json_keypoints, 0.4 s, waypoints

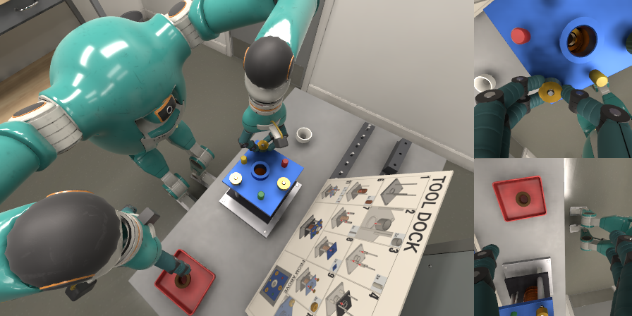R 458 -251 226, -16 1 -99, -99 1 16, 126, tips 0 -75 146, 12 74 146, -12 74 147. L 487 54 178, 0 0 -100, -56 -83 0, 16, tips 0 16 145, 12 -17 146, -12 -16 146. Base. Camera 626 -185 634, -32 34 -88, 79 61 -6
{"right": {"points": [477.1, -251.6, 344.5, 530.1, -251.3, 214.3, 385.9, -249.7, 237.7], "thumb": [0.0, -75.3, 145.6], "index": [11.5, 74.3, 146.3], "middle": [-11.5, 73.6, 146.9]}, "left": {"points": [486.6, 53.7, 298.1, 476.8, 39.0, 178.0, 496.6, 68.7, 178.1], "thumb": [0.0, 16.2, 144.6], "index": [11.5, -17.3, 145.7], "middle": [-11.5, -16.0, 146.2]}, "base": [0.0, 0.0, 0.000]}

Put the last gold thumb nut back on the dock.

{"right": {"points": [477.0, -252.0, 344.7, 530.0, -251.7, 214.5, 385.7, -250.1, 237.9], "thumb": [0.0, -74.6, 145.5], "index": [11.5, 74.2, 146.4], "middle": [-11.5, 73.5, 147.0]}, "left": {"points": [485.8, 53.6, 298.0, 478.2, 47.7, 177.9, 494.4, 60.6, 178.0], "thumb": [0.0, -3.9, 135.6], "index": [11.5, -1.0, 139.4], "middle": [-11.5, 1.2, 139.8]}, "base": [0.1, 0.0, 0.000]}
